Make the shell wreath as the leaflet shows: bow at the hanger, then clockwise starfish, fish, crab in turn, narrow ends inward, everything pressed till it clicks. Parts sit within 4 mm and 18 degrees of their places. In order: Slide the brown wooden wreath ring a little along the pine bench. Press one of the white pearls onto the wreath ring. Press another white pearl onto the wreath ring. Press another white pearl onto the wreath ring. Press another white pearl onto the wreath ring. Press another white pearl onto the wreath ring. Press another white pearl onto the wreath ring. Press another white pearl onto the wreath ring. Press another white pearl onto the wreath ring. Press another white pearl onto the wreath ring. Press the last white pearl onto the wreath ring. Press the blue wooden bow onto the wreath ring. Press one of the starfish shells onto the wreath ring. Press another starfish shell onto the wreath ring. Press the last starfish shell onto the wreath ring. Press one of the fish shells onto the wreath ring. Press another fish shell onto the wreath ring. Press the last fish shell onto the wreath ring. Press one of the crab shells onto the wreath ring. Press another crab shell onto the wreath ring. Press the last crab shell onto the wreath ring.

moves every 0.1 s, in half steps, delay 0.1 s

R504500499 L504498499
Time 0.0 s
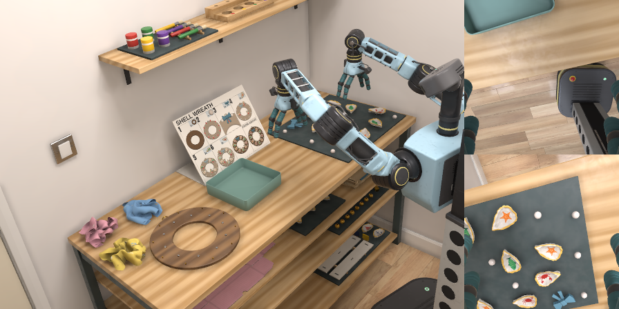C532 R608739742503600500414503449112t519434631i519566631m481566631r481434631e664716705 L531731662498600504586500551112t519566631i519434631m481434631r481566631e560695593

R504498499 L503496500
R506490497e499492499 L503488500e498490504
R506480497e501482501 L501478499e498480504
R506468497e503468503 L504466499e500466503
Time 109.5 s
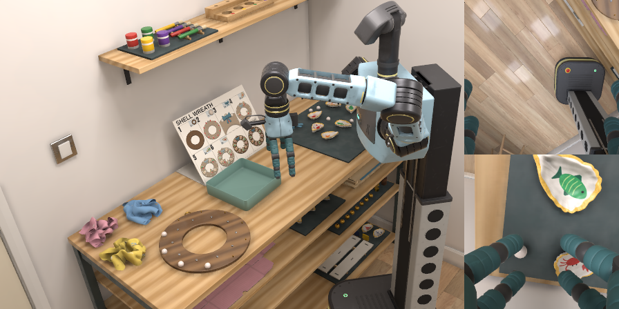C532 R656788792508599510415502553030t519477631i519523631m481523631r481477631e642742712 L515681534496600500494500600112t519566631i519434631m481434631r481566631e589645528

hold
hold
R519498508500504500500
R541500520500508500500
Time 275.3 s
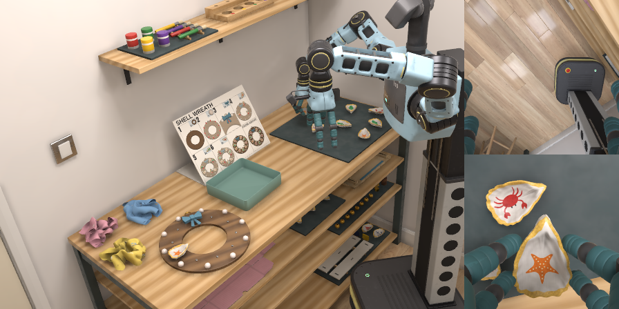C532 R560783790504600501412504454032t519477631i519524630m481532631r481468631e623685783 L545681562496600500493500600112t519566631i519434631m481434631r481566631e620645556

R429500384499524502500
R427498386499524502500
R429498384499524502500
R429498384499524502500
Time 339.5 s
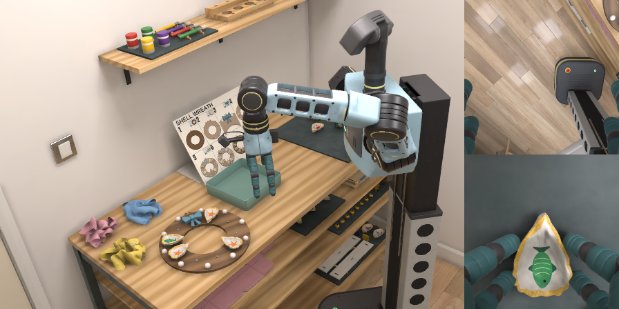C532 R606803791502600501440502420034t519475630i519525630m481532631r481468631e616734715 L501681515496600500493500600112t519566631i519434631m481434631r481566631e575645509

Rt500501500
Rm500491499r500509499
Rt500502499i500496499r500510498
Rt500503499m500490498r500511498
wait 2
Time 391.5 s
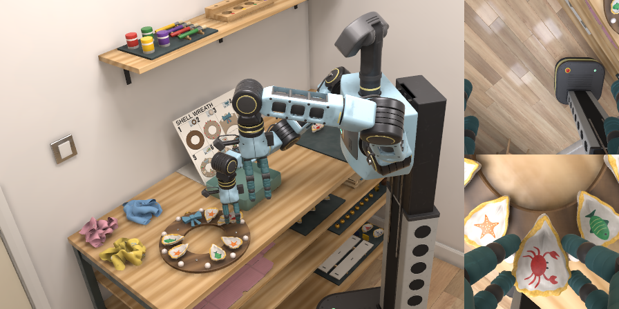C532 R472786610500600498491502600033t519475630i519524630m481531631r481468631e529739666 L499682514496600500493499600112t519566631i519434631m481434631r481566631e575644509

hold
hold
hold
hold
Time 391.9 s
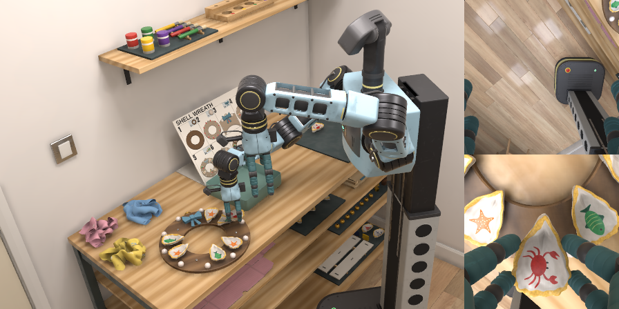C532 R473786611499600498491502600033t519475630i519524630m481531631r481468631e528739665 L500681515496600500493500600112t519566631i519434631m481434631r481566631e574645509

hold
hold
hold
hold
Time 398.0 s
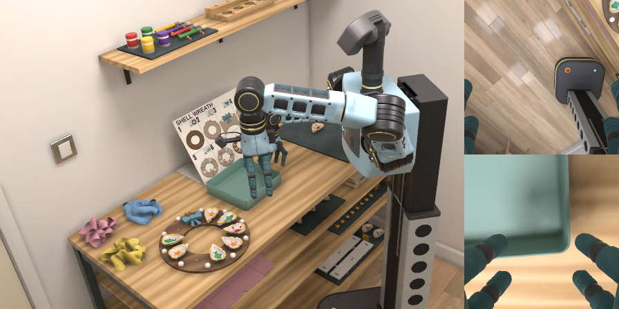C532 R515785689496600498578504562055t519464631i519536631m481536631r481464631e588744718 L500681515496600500493500600112t519566631i519434631m481434631r481566631e574645509

R572496627504544498500
R572496627504544498500
R574498629503544497500
R576502628503544497500e574484475
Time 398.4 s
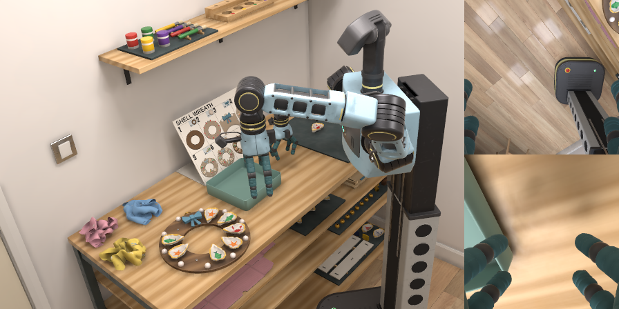C532 R526784711496600499591504540055t519464631i519536631m481536631r481464631e605741715 L500681515496600500493500600112t519566631i519434631m481434631r481566631e574645509

R576502628503544497500e562486478
R575502627504544498500e549486481
R574502624503544500500e538492482
R576502626503544500500e528492487
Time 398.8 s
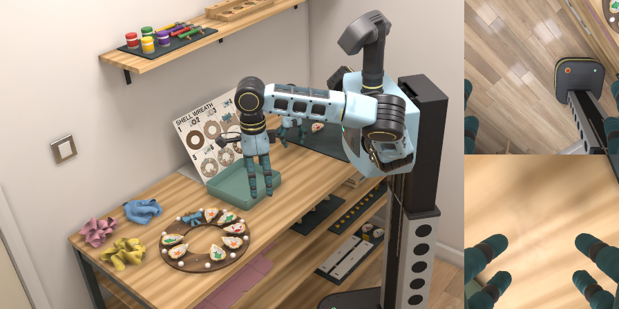C532 R538785733496600500599503516055t519464631i519536631m481536631r481464631e614739711 L500681515496600500493500600112t519566631i519434631m481434631r481566631e574645509

R574500624501546498500e518492494
R573498626501546498500
R572500625501544498500
R573500623503544500500
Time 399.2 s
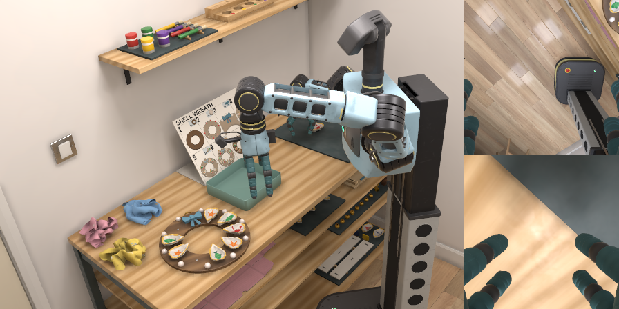C532 R549785752497600500600503493055t519464631i519536631m481536631r481464631e616738711 L500681515496600500493500600112t519566631i519434631m481434631r481566631e574645509

R574502621503544500500
R575502620504544498500e486482527
R573508620504544498500e480478535
R566516612504544498500
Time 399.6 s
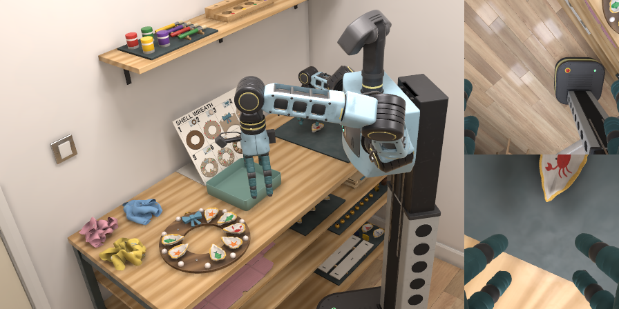C532 R563785776497600501594503465055t519464631i519536631m481536631r481464631e613735715 L500681515496600500493500600112t519566631i519434631m481434631r481566631e574645509

R555530591503540500500
R541538564503532500500
R525532536503520500500
hold
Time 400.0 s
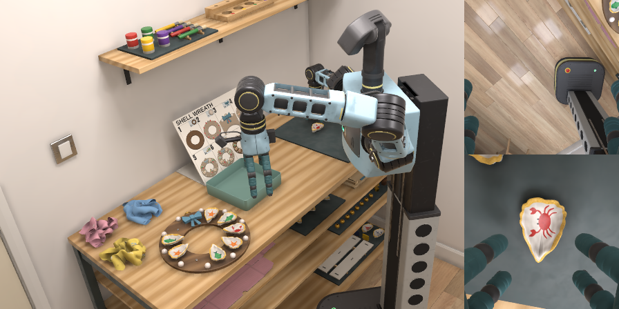C532 R570790788498600501586503449055t519464631i519536631m481536631r481464631e609734719 L500681515496600500493500600112t519566631i519434631m481434631r481566631e574645509

hold
hold
hold
hold
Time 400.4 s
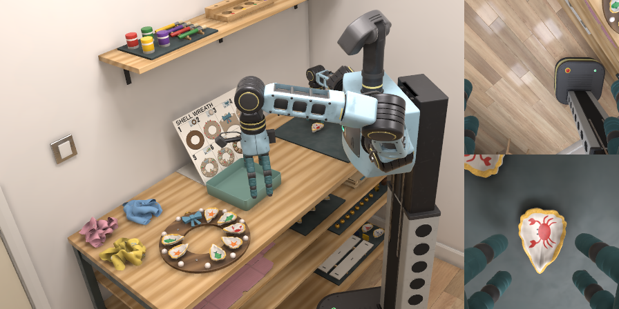C532 R571792789498600503584503446055t519464631i519536631m481536631r481464631e608734720 L500681515496600500493500600112t519566631i519434631m481434631r481566631e574645509

hold
hold
hold
R503498497
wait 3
R501524498500502500500t500497500i500503500m500503500r500497500
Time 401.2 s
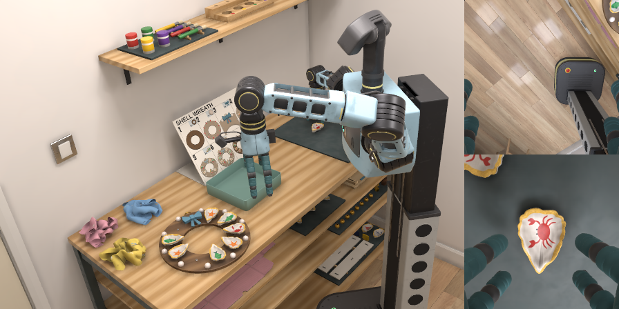C532 R571791789498600503584503447055t519464631i519536631m481536631r481464631e608734719 L500681515496600500493500600112t519566631i519434631m481434631r481566631e574645509

R498548499
R501560498500502497500t500497500
R501554498
R504536498
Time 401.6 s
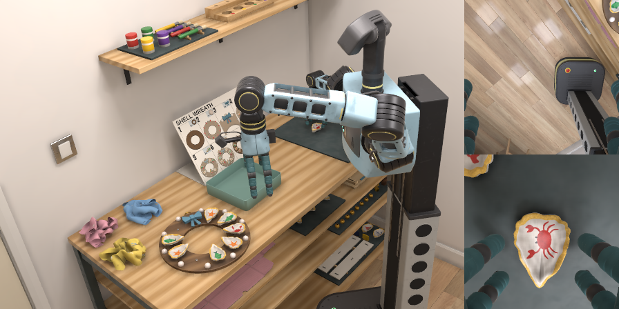C532 R571799789499600502584502446061t519462631i519538631m481539631r481462631e606736719 L500681515496600500493500600112t519566631i519434631m481434631r481566631e574645509

R504520498
hold
R501502498
R501500498
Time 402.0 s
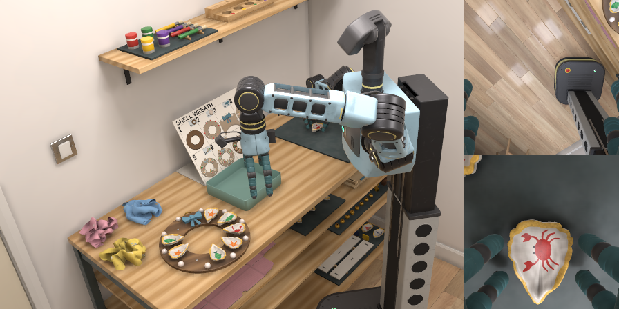C532 R571803789499600503584502446061t519461631i519538631m481539631r481462631e605737719 L500681515496600500493500600112t519566631i519434631m481434631r481566631e574645509

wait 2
Rt500512500i500488500m500488500r500512500
hold
Rt500512500i500488500m500488500r500512500
Rt500499500i500500499m500487500r500512500
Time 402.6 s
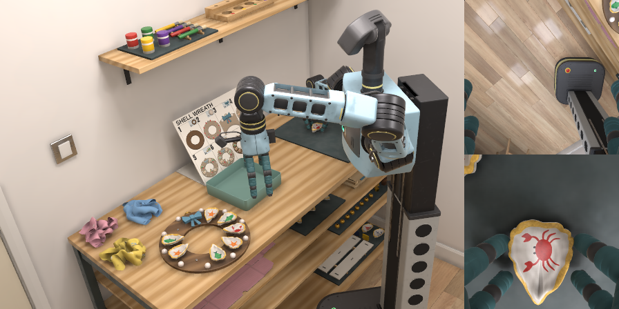C532 R571803789499600503584502446047t519469631i519532632m481530632r481470631e605737719 L500681515496600500493500600112t519566631i519434631m481434631r481566631e574645509

Rt500502499i500495498m500497499r500502499
Rt500506498i500489497m500495498r500505498
Rt500508499i500488498m500495498r500505498
Rr500506498
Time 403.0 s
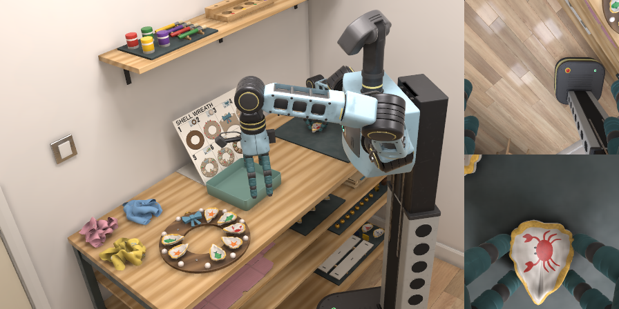C532 R571803789499600503584502446047t519469631i519532631m481525631r481475631e605737719 L500681515496600500493500600112t519566631i519434631m481434631r481566631e574645509

Rt500507499
hold
R501494498
R501478498
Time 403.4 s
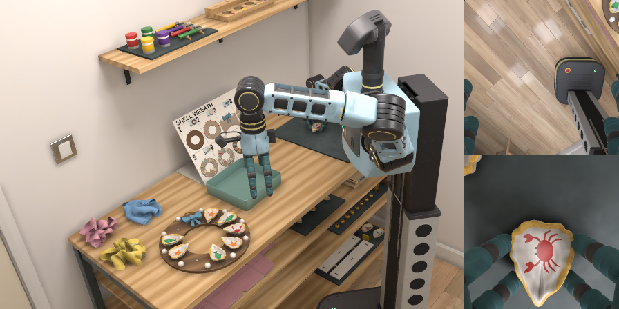C532 R571803789499600503584502446046t519470631i519532631m481525631r481475630e605737719 L500681515496600500493500600112t519566631i519434631m481434631r481566631e574645509

R500458497500498500500
R495432491500492500500e524482502
R485416477499484502500
R465414457499476502500
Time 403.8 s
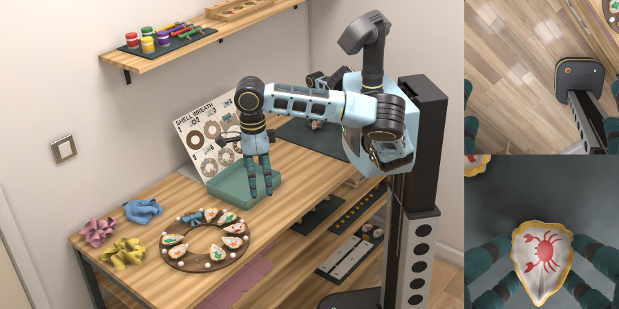C532 R570795789499600503585502448046t519470631i519532631m481525631r481475630e608735719 L500681515496600500493500600112t519566631i519434631m481434631r481566631e574645509

R446426433499470502500
R428448417500468500500
R418468408498466499500
R412484406497466500500e497510495
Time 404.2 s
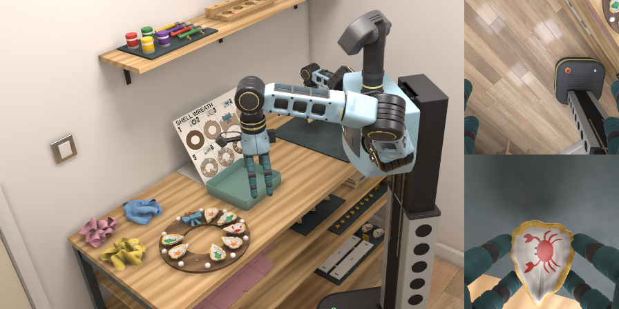C532 R561784777498600503593503463046t519470631i519532631m481525631r481475630e611735717 L500681515496600500493500600112t519566631i519434631m481434631r481566631e574645509

R410492404497466500500e490508500
R410496402497466500500e486508502
R409498399499466502500e476510504
R408500398499466502500e470510509
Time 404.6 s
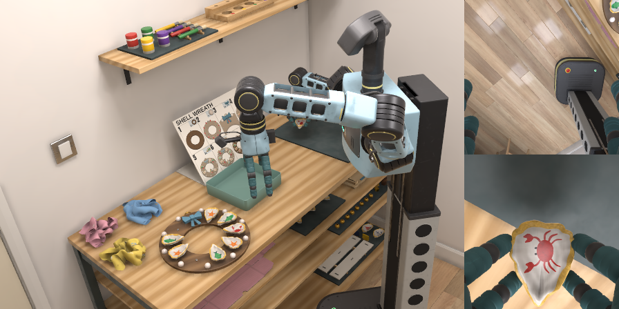C532 R545782761499600503598502482046t519470631i519532631m481525631r481475630e609737717 L500681515496600500493500600112t519566631i519434631m481434631r481566631e574645509

R406500396499466502500e462508513
R406500396496466502500e455506518
R406498396496466502500e447502521
R411496397497466503500
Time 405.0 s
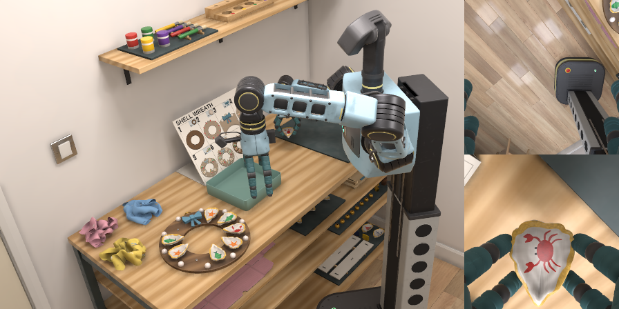C532 R531783745498600503600502499046t519470631i519532631m481525631r481476630e604738718 L500681515496600500493500600112t519566631i519434631m481434631r481566631e574645509

R412496398499466502500
R412496398499466502500
R412496398499466502500
R409496399499468502500
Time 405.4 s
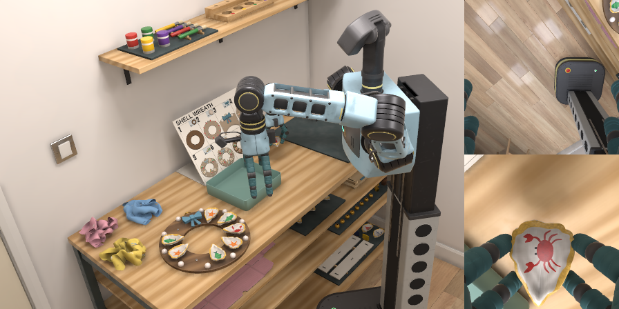C532 R514783725498600502598501521046t519470631i519532631m481525631r481476630e589738723 L500681515496600500493500600112t519566631i519434631m481434631r481566631e574645509

R410498399499466502500
R408500400499466502500
R408500400497466503500
R408500400497468503500
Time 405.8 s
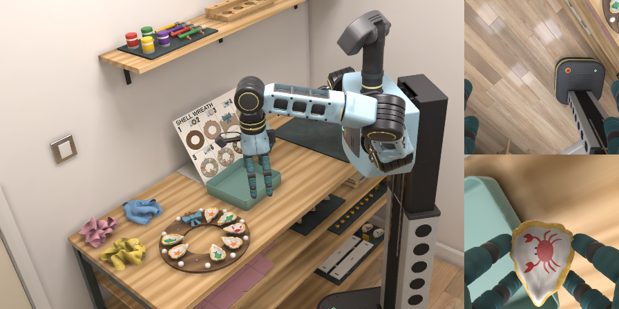C532 R500783710499600501593501538046t519470631i519532631m481525631r481476630e576738723 L500681515496600500493500600112t519566631i519434631m481434631r481566631e574645509

R409498399497466503500
R408498400497466503500
R407496402499466504500
R405496401500466503500r500504500
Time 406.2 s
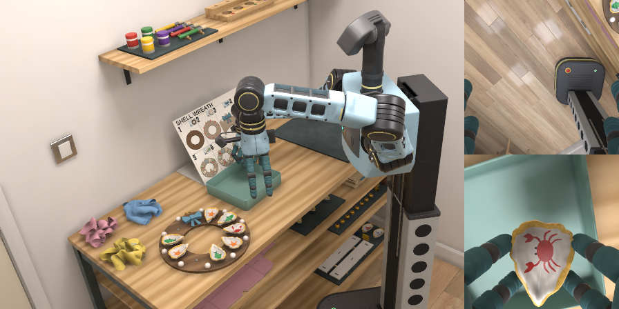C532 R485783693498600500584501555046t519470631i519532631m481525631r481476630e559741716 L500681515496600500493500600112t519566631i519434631m481434631r481566631e574645509

R405496398500466503500
R406496396500466503500
R408498398500466503500
R409498399499466504500
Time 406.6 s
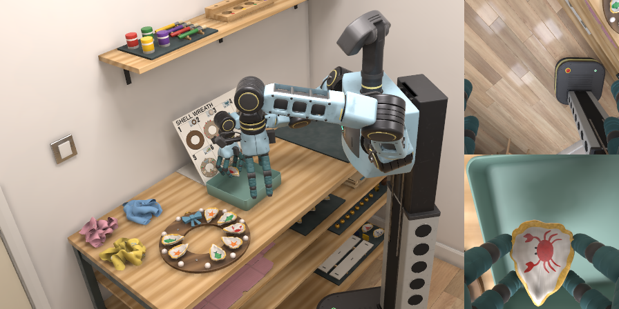C532 R467783673499600500570501572046t519470631i519532631m481525631r481475631e538740698 L500681515496600500493500600112t519566631i519434631m481434631r481566631e574645509

R414498403499466504500
R428502417499470504500
R443508436500476503500
R466508462500484503500
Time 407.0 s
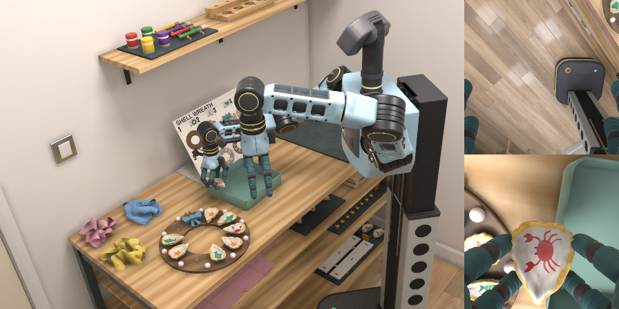C532 R453784657499600499555502584046t519470631i519532631m481525631r481475631e526733683 L500681515496600500493500600112t519566631i519434631m481434631r481566631e574645509

hold
hold
hold
hold
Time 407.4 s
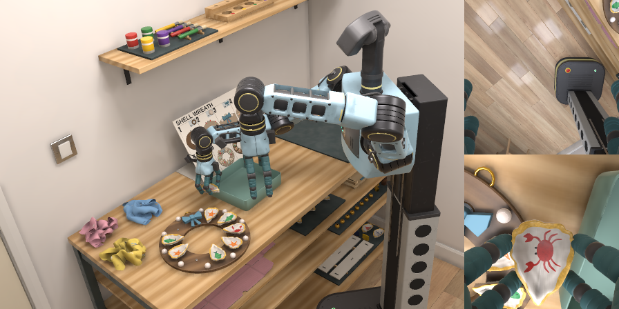C532 R450785653498600499550502586046t519470631i519532631m481525631r481475631e524732680 L500681515496600500493500600112t519566631i519434631m481434631r481566631e574645509

hold
hold
B501501500
B506505500
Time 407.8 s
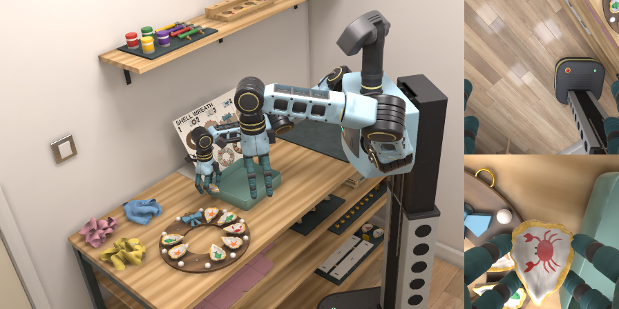C532 R450785653498600499550502586046t519470631i519532631m481525631r481475631e524732680 L500681515496600500493500600112t519566631i519434631m481434631r481566631e574645509

B516514500
B527524500
B536533500
B542538500
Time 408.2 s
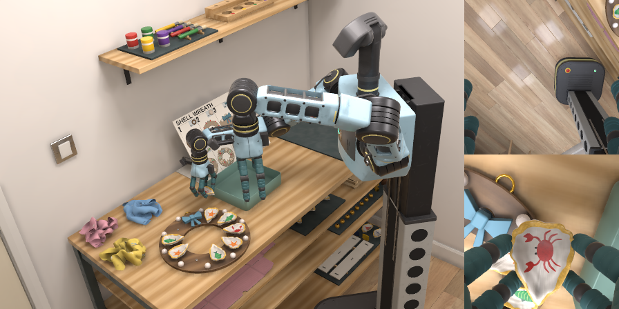C532 R443784647497600498550503586046t519470631i519532631m481525631r481475631e519732674 L493680509495600499493500600112t519566631i519434631m481434631r481566631e568645503

B545540500
B544539500
B539534499
B531527499
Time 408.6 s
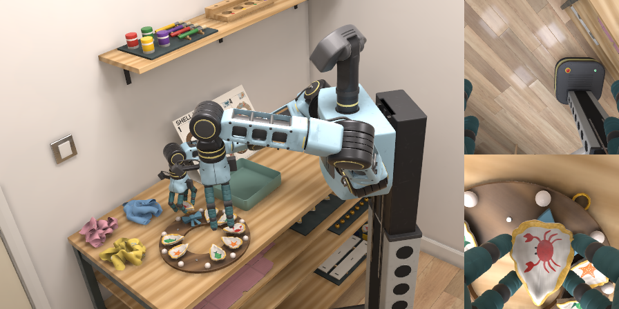C532 R425785627498600499550502586046t519470631i519532631m481525631r481475631e502732657 L475682488496600500493499600112t519566631i519434631m481434631r481566631e552645485

B520518500
B509508500
hold
hold
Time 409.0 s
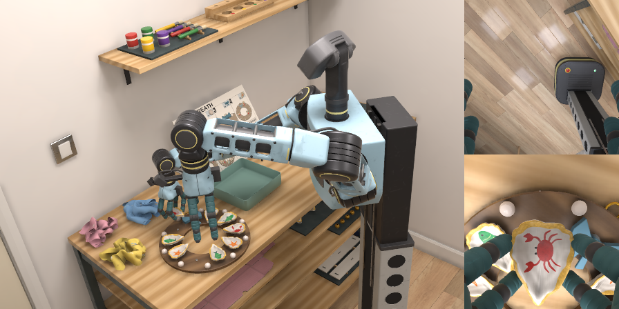C532 R419785620498600499551502586046t519470631i519532631m481525631r481475631e494732649 L468682482496600500493499600112t519566631i519434631m481434631r481566631e544644476

hold
hold
hold
hold
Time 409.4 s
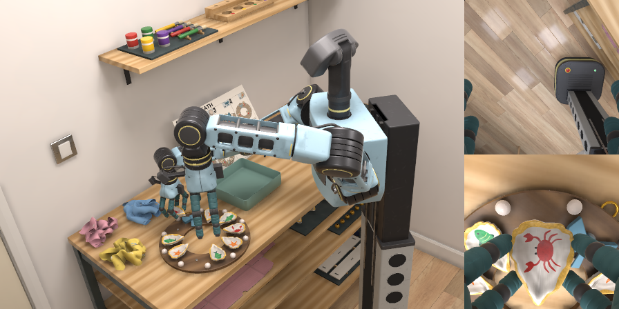C532 R419785621498600499551502586046t519470631i519532631m481525631r481475631e494732648 L469681483496600500493500600112t519566631i519434631m481434631r481566631e544645477

hold
hold
hold
hold
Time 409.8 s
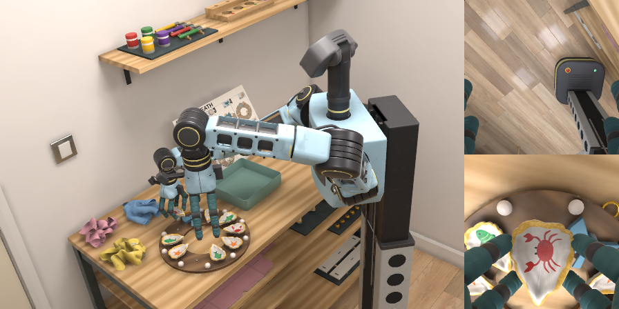C532 R420784621497600499551502586046t519470631i519532631m481525631r481475631e494732648 L469681483496600500493500600112t519566631i519434631m481434631r481566631e544645477

hold
hold
R502516501
R500534500
